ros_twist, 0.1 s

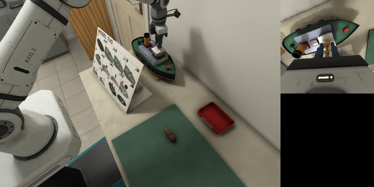R 740 101 196, -1 1 -100, -35 -94 0, 25. Base. Camera 307 -386 675, 28 50 -82, 79 -60 -10

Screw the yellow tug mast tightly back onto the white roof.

twist: {linear: {x: 0.000, y: -0.002, z: -0.024}, angular: {x: 0.00, y: 0.00, z: 0.00}}
gripper: {position: 0.017}
cmd_vel: {linear: {x: 0.000, y: 0.000}, angular: {z: 0.00}}
